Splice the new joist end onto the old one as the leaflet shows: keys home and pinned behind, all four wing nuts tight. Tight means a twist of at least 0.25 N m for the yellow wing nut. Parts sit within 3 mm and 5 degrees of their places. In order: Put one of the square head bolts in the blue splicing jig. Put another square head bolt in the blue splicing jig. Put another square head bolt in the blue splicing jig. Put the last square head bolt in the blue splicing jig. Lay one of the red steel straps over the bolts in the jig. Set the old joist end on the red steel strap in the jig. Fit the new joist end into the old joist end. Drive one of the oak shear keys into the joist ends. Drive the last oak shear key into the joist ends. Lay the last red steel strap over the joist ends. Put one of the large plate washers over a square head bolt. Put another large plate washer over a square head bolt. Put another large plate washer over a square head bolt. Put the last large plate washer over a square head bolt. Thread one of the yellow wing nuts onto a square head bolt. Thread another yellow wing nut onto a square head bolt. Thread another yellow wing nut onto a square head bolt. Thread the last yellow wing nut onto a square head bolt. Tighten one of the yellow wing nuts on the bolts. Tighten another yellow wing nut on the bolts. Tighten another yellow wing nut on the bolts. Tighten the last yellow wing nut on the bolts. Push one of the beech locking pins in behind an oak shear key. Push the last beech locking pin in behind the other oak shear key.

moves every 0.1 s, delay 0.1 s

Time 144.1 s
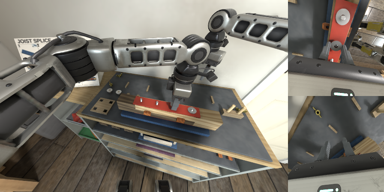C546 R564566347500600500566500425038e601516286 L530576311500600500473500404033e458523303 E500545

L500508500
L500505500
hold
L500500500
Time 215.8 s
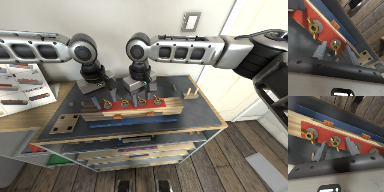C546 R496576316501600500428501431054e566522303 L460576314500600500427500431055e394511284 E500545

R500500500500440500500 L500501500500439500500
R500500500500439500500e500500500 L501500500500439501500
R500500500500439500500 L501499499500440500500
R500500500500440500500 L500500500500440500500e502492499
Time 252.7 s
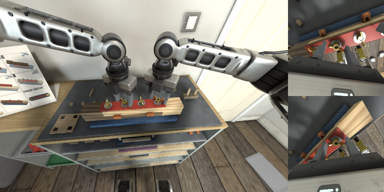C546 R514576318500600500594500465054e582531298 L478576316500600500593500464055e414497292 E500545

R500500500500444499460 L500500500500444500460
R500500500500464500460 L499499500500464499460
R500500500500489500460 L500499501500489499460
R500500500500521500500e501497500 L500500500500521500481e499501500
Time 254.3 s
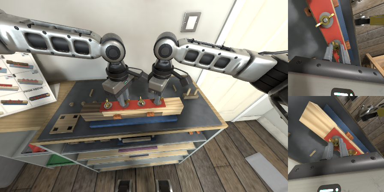C545 R514576318500600500443500418018e582531298 L478576315500600500442500418019e411506294 E500545

R501500500500556500500 L500501500500556500500
R500500500500536499500 L500501501500536500500e500503501
hold
L500501501500502500500
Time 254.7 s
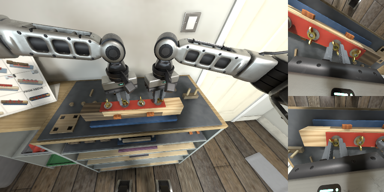C545 R514576318500600500405500470018e583531298 L478576315500600500405500470019e410509294 E500545

R501500501500500500500
hold
R501500500500500500537 L500501501500500500537
R500500501500501499500 L500501500
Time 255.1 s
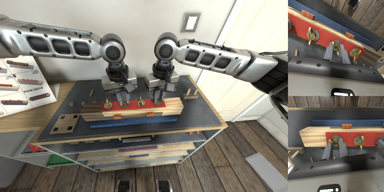C545 R514576318500600500405500470018e583531298 L478576315500600500405500470019e410508294 E500545

R500500501500498499500 L500501500500497500500
R499500500500476500500 L500500500500476500500
R500500499500453500500 L500499500500453500500
R500500499500442500500e500497500 L500499500500442500500e503491498
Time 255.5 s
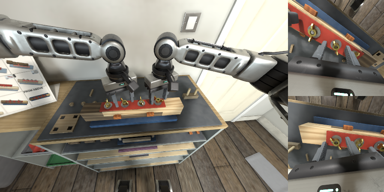C545 R514576318500600500414500448055e582531298 L478576315500600500414500449056e410508294 E500545

R500500500500440500500 L500500500500440500500
R500500500500440500500 L500500500500440500500e504490498
R500500500500440500500 L500499500500440500500
R500500500500439500500 L500499500500440500500e504488497
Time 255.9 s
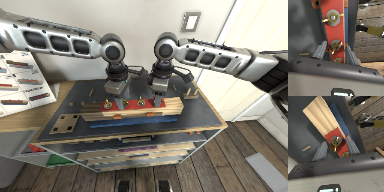C546 R514576318500600500486500401055e583530298 L478576315500600500486500401056e411504293 E500545

R499500500500439500500 L500500499500439500500
R499500500500440500500 L500501500500439500500
R500500500500440500500e500497500 L500501500499440500500e505490498
R500500500500439500500 L500500501500440500500
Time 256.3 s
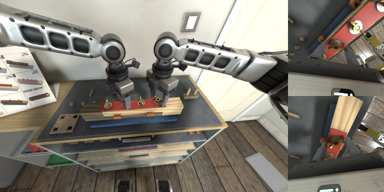C546 R514576318500600500568500427055e582531298 L478576315500600500569500427056e412500292 E500545

R501500500500439500500 L500500500500440500500
R500500500500440500500 L500500500500440500500e506488496
R500500500500444500460 L500500500500443500460
R500500499500463500460 L501499500500463500460
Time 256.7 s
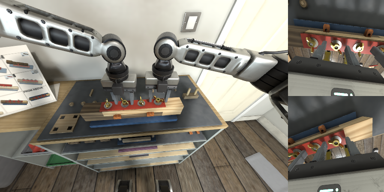C546 R514576318500600500600500507054e582531298 L478576315500600500600500507056e415495291 E500545

R500500499500489500460 L500499500500490500460
R500500499500522500500 L500500501500522500481e498503501
R500500500500547500500 L500500500500547500500
R500500500500559500500e500497500 L500500500500558500500e493511503
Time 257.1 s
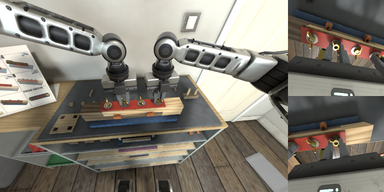C546 R514576318500600500600500506018e582531298 L478576315500600500600500506019e416494291 E500545

R500500500500561500500 L499500500500560500500
R500501500500560500500 L500500500500561500500e495511503
R500501500500560500500 L500500500500561500500
R500501500500561499500 L499500500500560500500e496508502
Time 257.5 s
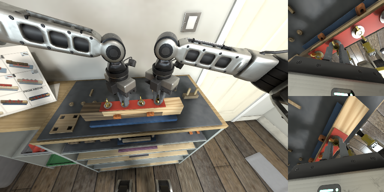C546 R514576318500600500567500426018e583530298 L478576315500600500567500426019e413499292 E500545

R500501500500561499500 L499500500500560500500
R500501500500561500500 L499500500500561500500
R500501500500560500500e500498500 L499500500501561501500e497509502
R500501500500560500500 L499500500501560501500
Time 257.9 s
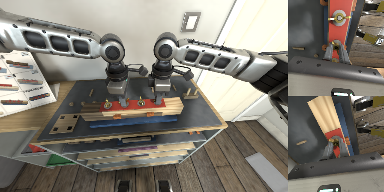C546 R514576318500600500484500401018e582531298 L478576315501600500484500401019e411504293 E500545

R500501500500561500500 L499501500500560501500e499507502
R500501500500561500500 L500501500500561500500
R500500500500557500537 L500501500500557500537e500507502
R500500500500536500500 L500501500500537501500
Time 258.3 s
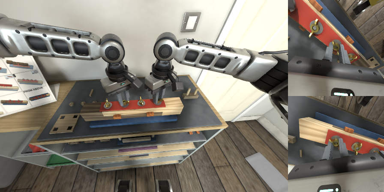C545 R514576318500600501413501451018e582531298 L478576315501600500413501451019e410508294 E500545

R500500500500510500500 L500500501500511501500
R500500500500478500500 L500499500500478500500
R500500500499453500500 L500499500500453500500e502494499
R500500500499442500500 L500500500500441500500
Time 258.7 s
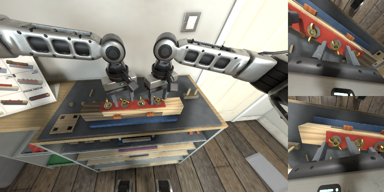C546 R514576318500600500414501448055e582531298 L478576315500600500414500449056e410508294 E500545

R500500500500440500500e501497500 L500500500500439500500e503490498
R500500500500440500500 L500500499500440500500
R501500500500440500500 L500500500500440500500e503490498
R500500500500439500500 L501501500500440500500
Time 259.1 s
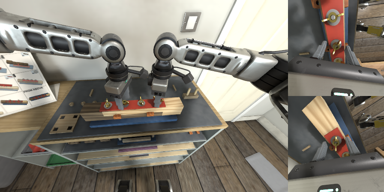C545 R514576318500600500486500401055e582530298 L478576315500600500486500401056e411505294 E500545

R500500500500439500500 L500500500500439500500e504489497
R499500500500440500500 L500500499500439500500
R500499500500440500500 L500499500500440500500
R500500500500439500500e500497500 L500500500500440500500e505489497
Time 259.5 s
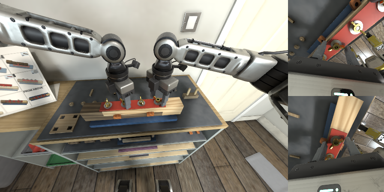C546 R514576318500600500568500427055e582531298 L478576315500600500569500427056e413500292 E500545

R500501500500439500500 L499500500500440500500
R500500500500440500500 L500500500500440500500e506487496
R500500500500444500500 L500500501500444500500
R501500500500464500500 L500499501500464500500
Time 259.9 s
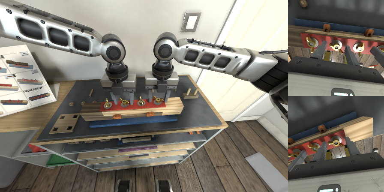C546 R514576318500600500600500508055e582530298 L478576315500600500600500507056e415495291 E500545

L500500500
R500500500 L500500500500498500500
hold
hold
R500500500500499500460 L500500500500500500460
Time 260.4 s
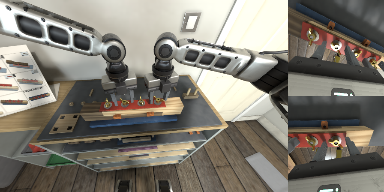C546 R514576318500600500596500528055e582531298 L478576316500600500596500529056e416494291 E500545

R500500500500502500460 L501500499500503500460
R500500500500524500460 L501500499500523500460e498503501
R500500501500547500500 L500501500500547500490
R500500501500558500500 L500500501500558499491e493511503
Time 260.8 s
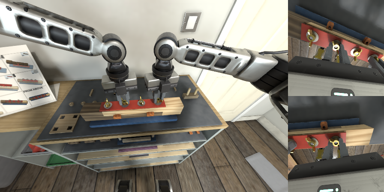C546 R514576318500600500599500515018e582531298 L478576315500600500599500515019e416494291 E500545

R500500501501560500500 L500500501500560500491
R501500501501561500500e500497500 L500500500500561500500
R501500501500561500500 L500500500500561500500
R500499500500561500500 L500500500500560500500e496509502
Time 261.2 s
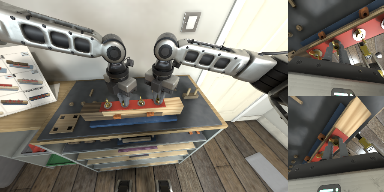C546 R514576318500600500575500434018e582531298 L478576315500600500575500434019e413500292 E500545

R500499500501561500500 L500500500500560500500
R500499500501560500500 L500500500500561500500e497509502
R500500500500560500500 L500500500500561500500
R500500500500561500500e499497500 L500500500500560500500e498508502
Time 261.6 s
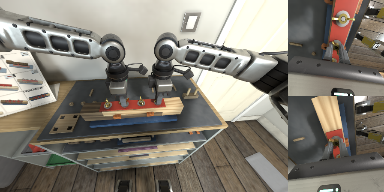C546 R514576318500600500495500400018e583531298 L478576315500600500495500400019e411504293 E500545

R500500500500561500500 L500500500500560501500
R500500500500560500500 L499500500500561501500e499507502
R500499500500556500537 L499500500500557500537
R500499500500537500500 L499500500500536500500
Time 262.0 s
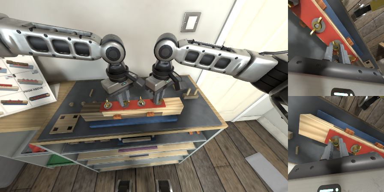C546 R514576318500600500419500441018e582531298 L478576315500600500419500442019e410508294 E500545

R500500499500511500500 L499500499500510501500
R500501499500478499500 L500500499500479501500e502494499
R500500500500453499500 L500500500500454500500
R500500500500442500500 L500500500500442500500e501492498
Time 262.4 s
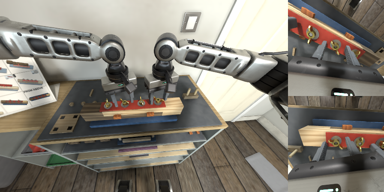C546 R514576318500600500410500457055e582531298 L477576315500600500409500458056e410508294 E500545

R500500500499440500500 L500500500500439500500
R500500500500439500500e500497500 L501500500500439500500e503490498
R500500500500439500500 L500500500500440500500
R500500500500440500500 L500499501500440500500e503490498
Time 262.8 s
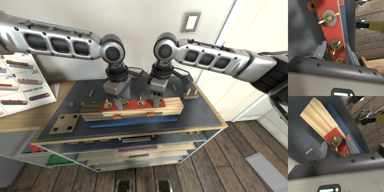C546 R514576318500600500475500403055e582531298 L478576315500600500475500403056e411505293 E500545

R500500500500440500500 L500500500500439500500
R500500501500439500500 L500500500500439500500e504489497
R500500501500439500500 L500500500500440500500
R500500500500440500500 L500499500500440500500e505488497
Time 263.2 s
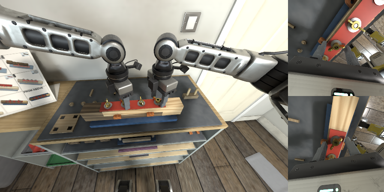C546 R514576318500600500560500420055e582531298 L478576315500600500560500420056e412501293 E500545

R500500500500440499500 L500500500500440500500
R500501500500440499500 L500500500500440499500e506488496
R500501500500443500460e500497500 L500500500500443500460
R500500500500463500460 L500499500500463500460
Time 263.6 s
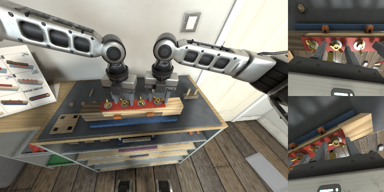C545 R514576318501600500600499497055e582531298 L478576315500600500600500497056e415496291 E500545

R500499500500490500460 L500500500500490500460
R499500500500522500480 L499500500500522500500
R499500500500547501500 L499500500500547500500e494510503
R500500500500558501500 L500500500500558500500
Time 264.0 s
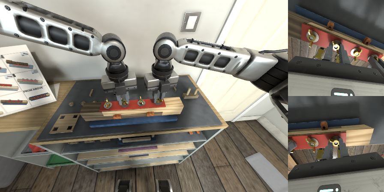C545 R514576318501600500599499516018e582530298 L478576315500600500599500515019e415495291 E500545

R500500500500560500500 L500500500500560500500e495511504
R499500500500561500500 L500500500500561500500
R500500500500561500500 L500500500500561500500e496510503
R500500500500561500500 L500500499500561500500
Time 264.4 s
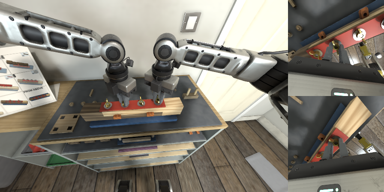C546 R514577318500600500575500434018e582531298 L478576315500600500575500434019e412500292 E500545

R500500500500561500500 L500501499500560500500
R500500500500560500500e500498500 L500501499500560501500e498508502
R499500500501560500500 L500501500499561501500
R500500500501561500500 L500500500499561501500e498508502
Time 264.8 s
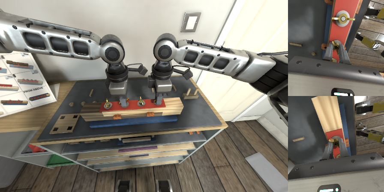C546 R514576318501600500495500400018e582531298 L478576315501600501495501400019e411504293 E500545

R500500500500561500500 L499500500499560500500
R500500500500561501500 L499500500500560500500e497507501
R500500500500556500500 L499501500500556500500
R500500500500535500500 L499501500500536501500
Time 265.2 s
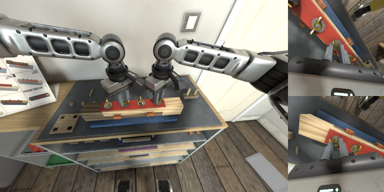C546 R514576318501600500419500442018e582531298 L478576315501600500419500441018e410508294 E500545

R500500500500513500500
L499500500500502501500
hold
R500500500500500500537 L499500500500500500537
